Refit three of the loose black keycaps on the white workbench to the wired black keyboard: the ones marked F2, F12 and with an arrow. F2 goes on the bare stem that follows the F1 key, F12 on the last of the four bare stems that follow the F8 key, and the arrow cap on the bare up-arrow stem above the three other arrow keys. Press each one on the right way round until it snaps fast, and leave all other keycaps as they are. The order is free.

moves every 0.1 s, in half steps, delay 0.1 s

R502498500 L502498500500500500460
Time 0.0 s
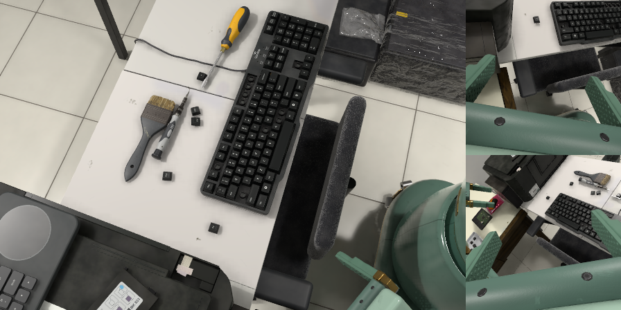C568 R565614367431553450453520586110e596638443 L524662268458574552567486573110e557677195

L493500506500496500460
L481504516498492500460
R500500500 L473506528496490499462
L470510535496486499500
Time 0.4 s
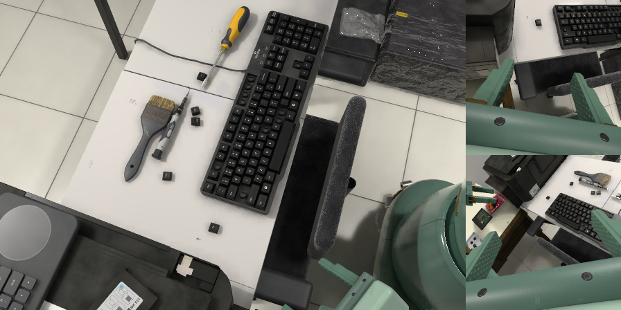C568 R565614367431553450453520586110e596638443 L521663270457575550565487575053e557675195

L469512535498484498500e489446498
L469514535498482498500e468466515
L465524546498478498500
L462536561496474499500
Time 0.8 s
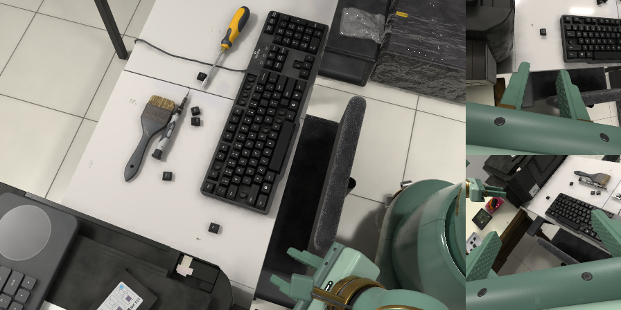C568 R565614367431553450453520586110e596638443 L514666278452577541555489583033e553664196

L471534555494478499500
L485526538494484499500
L495514517498490500500
hold
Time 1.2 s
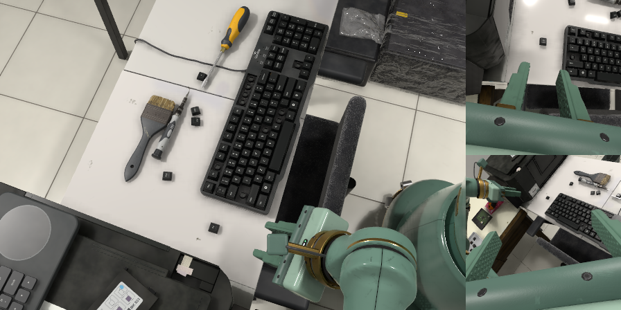C568 R564614367431553450453520586110e596638443 L509672288448580532543492590033e538666208

hold
hold
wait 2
Le506484491
Le514466481
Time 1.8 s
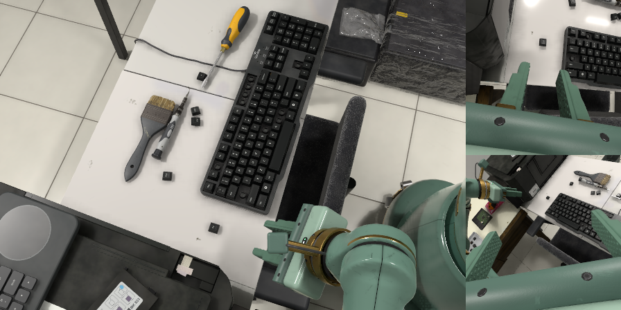C568 R565614367431553450453520586110e596638443 L509673289447579531542492591033e537666209

Le518460480
Le519460482
Le519462482
L500500500502500500500e519464484
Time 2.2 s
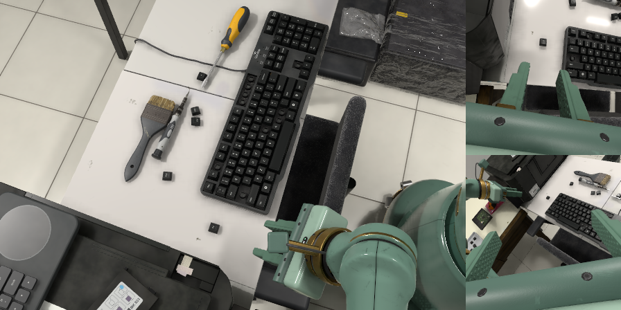C568 R565614367431553450453520586110e596638443 L509673289447579530542493591033e541658205

Le518468486
L502498500e516466490
Le516466490
L502498500502500500500e515470495
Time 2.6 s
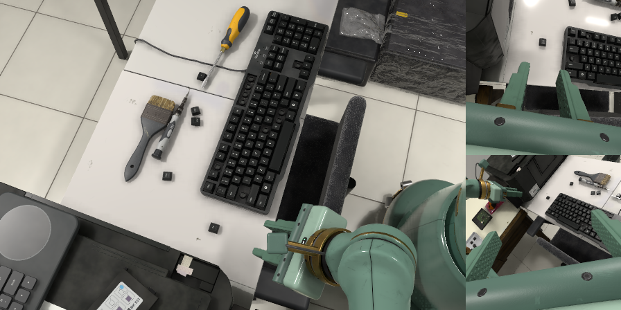C568 R565614367431553450453520586110e596638443 L509673289447579530542493591033e544651202

Le511482494
hold
hold
hold
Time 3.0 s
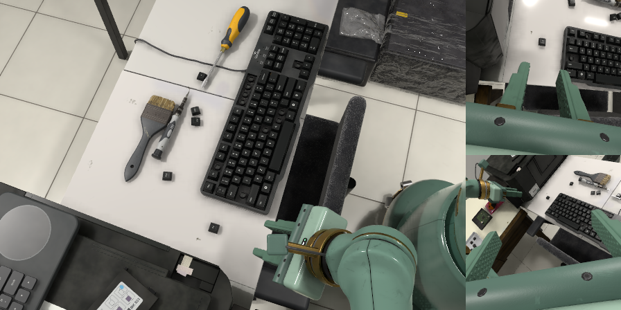C568 R564614367431553450453520586110e596638443 L509673289447579531541492591033e546647201

hold
L494510511498494498500
L486526521495486497500
L474546534493474495500
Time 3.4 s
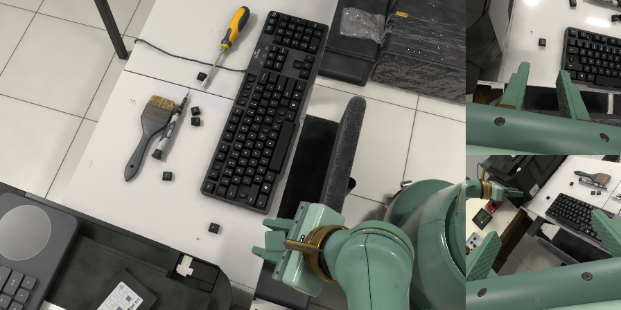C568 R565614367431553450453520586110e596638443 L509674290447580530540493591033e545646202

L464560542492466493500
L458568545490462492500
L459568537490462492500
L468552525493470495500
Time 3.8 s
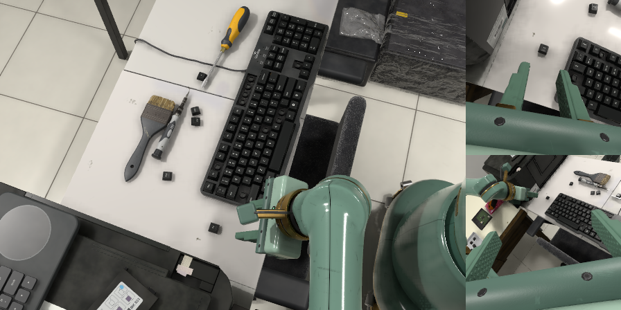C568 R564614367431553450453520586110e596638443 L500688299447584510515498599033e531645218

L481534514495480497500
L491516506
hold
hold
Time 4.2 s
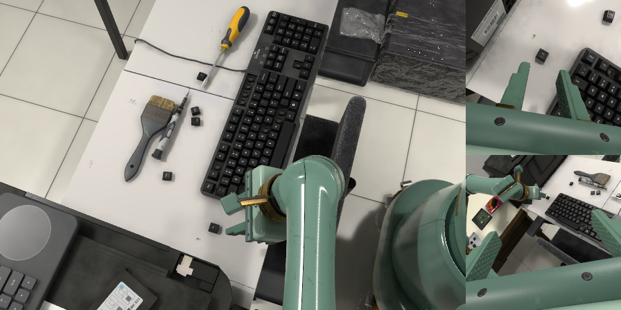C568 R564614367431553450453520586110e596638443 L496695302448585501502500600033e525646228

hold
hold
hold
L502498500
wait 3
Le504476501
L502498502e508456500
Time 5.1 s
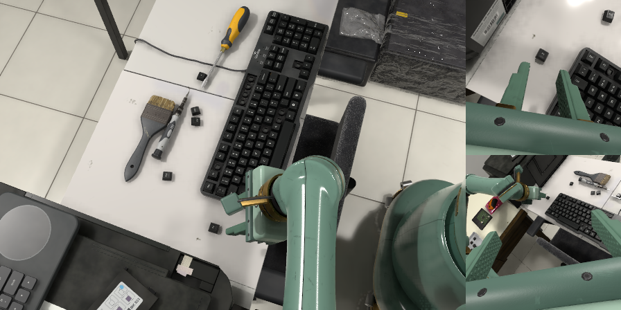C568 R564614367432553450453520586110e596638443 L497695302448585501502500600033e525646228

Le509450506
L502498500502498500500e511452506
Le511454506
L502496500
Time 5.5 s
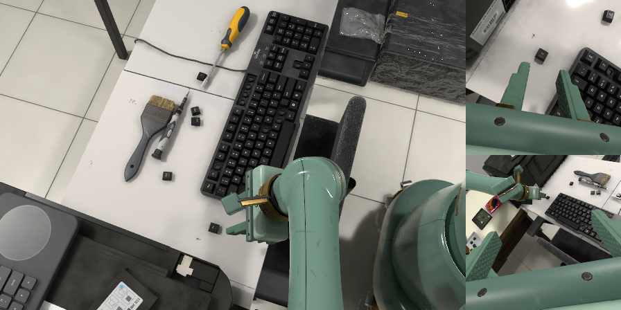C568 R564614367432553450453521586110e596638443 L496695302448585501502500600033e527637229

hold
hold
hold
L496502499500506500500
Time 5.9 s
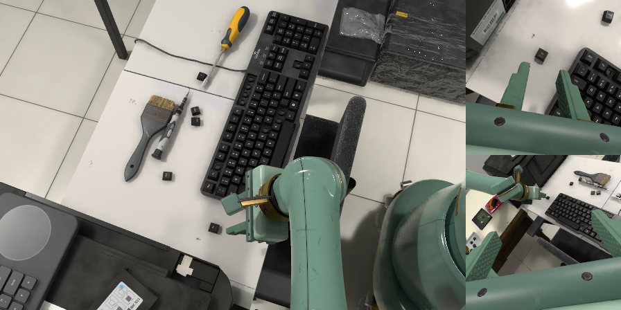C568 R564614367432553450453520586110e596638443 L497695302448585501502500600033e528633229

L488508500500512500500
L477514499500518500500
L471520500500526502500
L471524500501530504500
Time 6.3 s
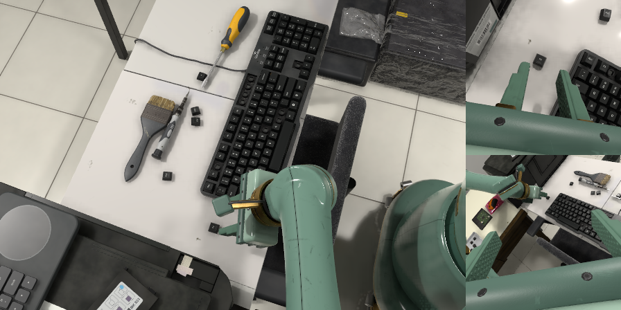C568 R565614367431553450453520586110e596638443 L493697302448585506512500599033e528636227

L475524499501528504500
L482518500500522502500
L490512500500514502500
hold
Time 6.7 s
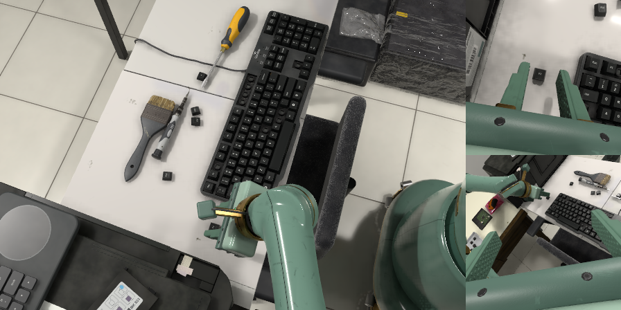C568 R564614367432553450453520586110e596638443 L488702302449585516530500595033e529641223

L500500500
hold
L500500500
L500500500500502500497
L498506500500500500500
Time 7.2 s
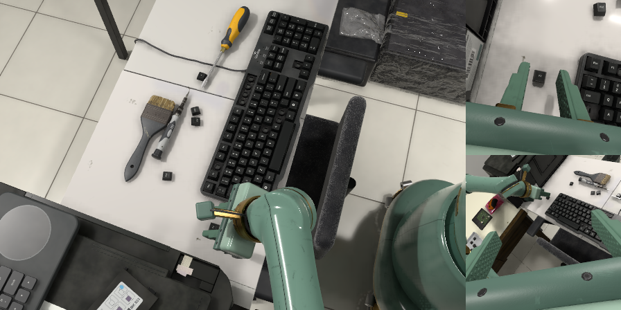C568 R564614367431553450453520586110e596638443 L488703302449584517532500595033e529642222

L496512501502498500497
L496520501
L496522499500498500497e496504503
L498520498
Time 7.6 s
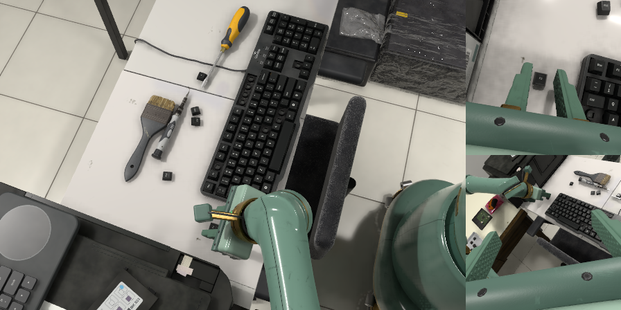C568 R564614367432553450453520586110e596638443 L487705302449584517531500595027e529643222

L500510500
L502504500
hold
hold
L502498500500500500497
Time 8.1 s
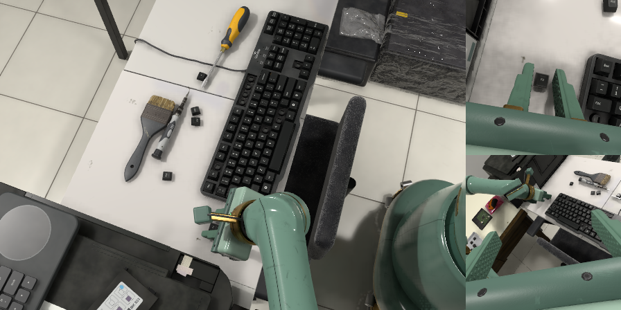C568 R564614367431553450453520586110e596638443 L486708302449585517531500595024e528644223

hold
L500498500500500500497
hold
L502500500500500500497
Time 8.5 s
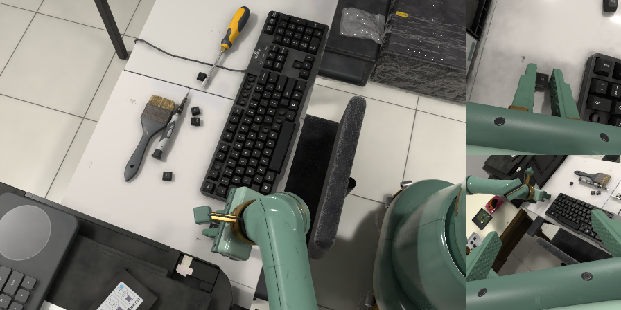C568 R564614367431553450453520586110e596638443 L486708302449585517531500595018e528644223

L502500500
L502498500500500500497
hold
L500494500
L500486500
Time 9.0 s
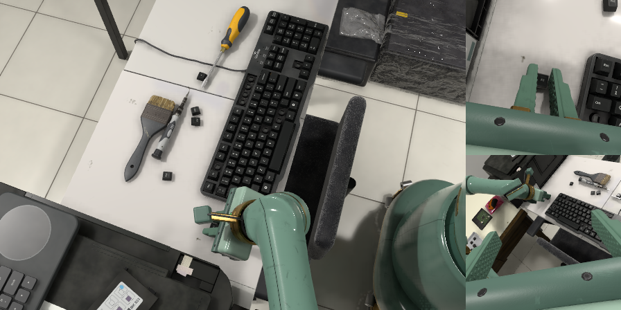C568 R564614367431553450453520586110e596638443 L487708302449585517531500595015e528644223

L502474500
L502464500
L502468500
L502482500
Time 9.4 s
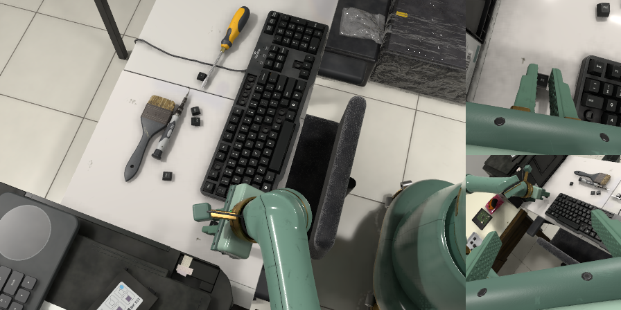C568 R564614367431553450453520586110e596638443 L487705302449585517531500595015e529642223

hold
hold
L501494516
L503488534500502502500
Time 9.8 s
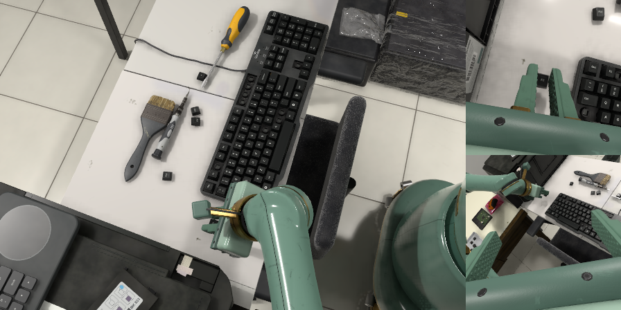C568 R564614367432553450453520586110e596638443 L487701302449585516531500595015e529641222

L507482562
L509482582500502500500e473474575
L509488594500504500500
L509498592500504500500
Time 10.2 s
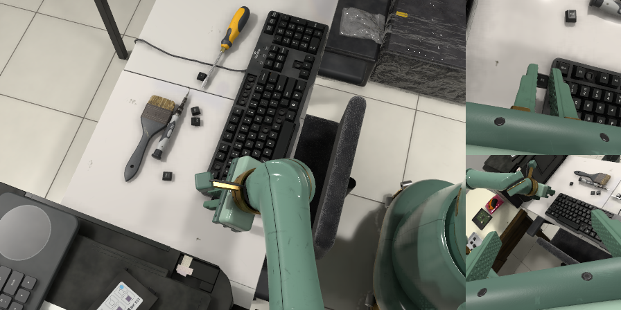C568 R564614367431553450453520586110e596638443 L488699315449584517532500595015e525638234

L508504570
L505508546500502500500
L503504522
hold
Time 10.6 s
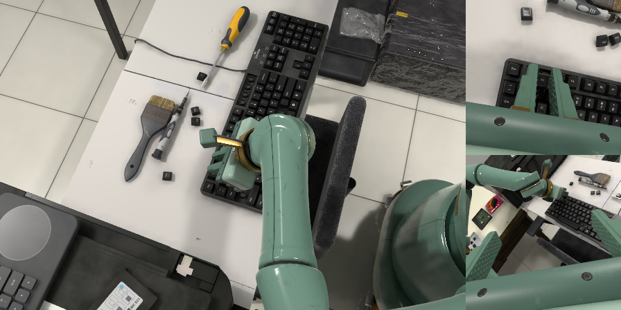C568 R564614367431553450453520586110e595638443 L489699330450585518534500594015e521637249

hold
hold
L498504500
L496510501
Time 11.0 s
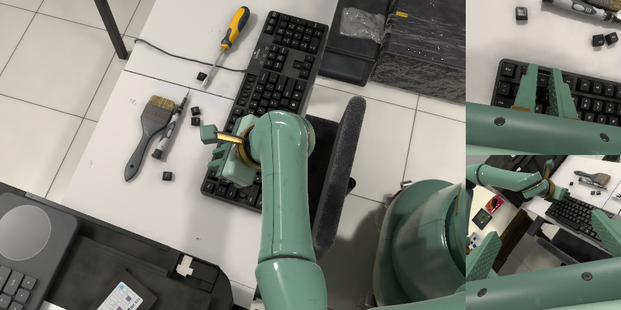C568 R565614367431553450453520586110e595638443 L489700331450585518534500594015e521637249

L494514501
L496516503500502502500
L498512502
L500508500
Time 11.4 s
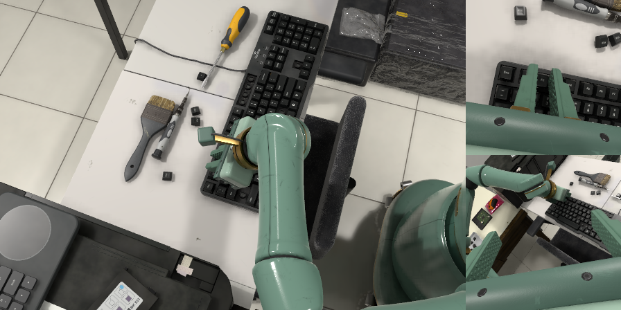C568 R564614367431553450453520586110e595638443 L488703332449584518535500594015e520639250

hold
L502500498500500500506
hold
hold
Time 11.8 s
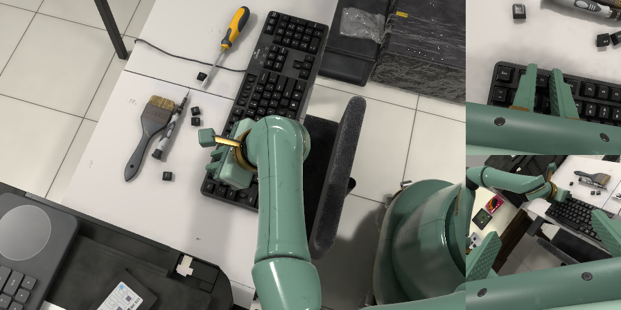C568 R565614367431553450453520586110e595638443 L488704332449584519535500594021e520640250

L500494500
L500490500
L502490500
L502492500
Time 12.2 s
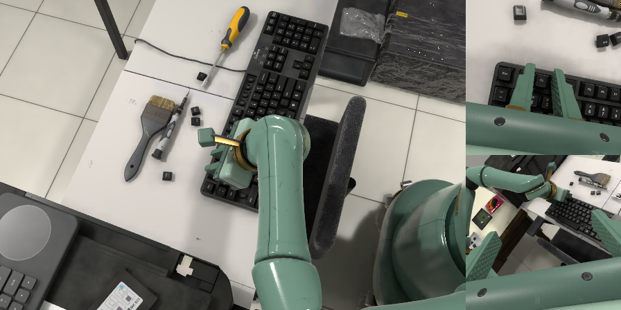C568 R564614367432553450453520586110e595638443 L488703332449584519535500594021e520639250

hold
hold
L502500500500500500497
hold
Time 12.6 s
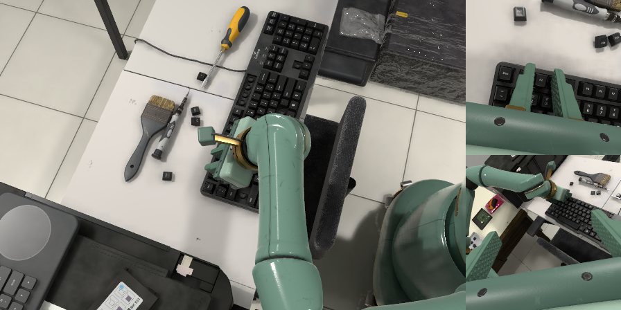C568 R564614367432553450453520586110e595638443 L488702332449584519535500594021e520639250

L502498500500500500497
hold
L502498500500500500497
hold
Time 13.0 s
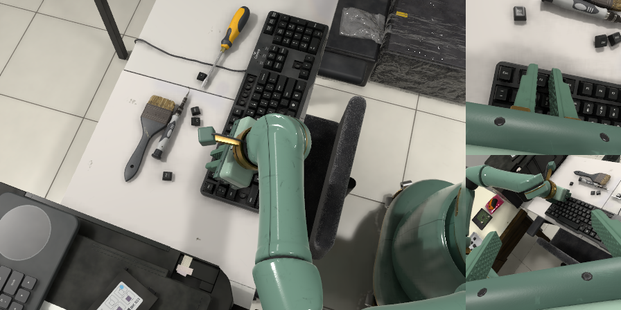C568 R564614367431553450453520586110e595638443 L488702332449584519535500594015e520639250

L500498500500500500497
hold
L502498500502500500497
L502500500
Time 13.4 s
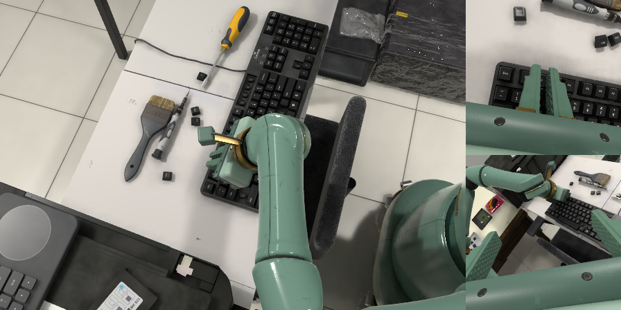C568 R564614367431553450453520586110e595638443 L488702332450584519535500594008e520639250

hold
L500502500
L500506500
L502510500
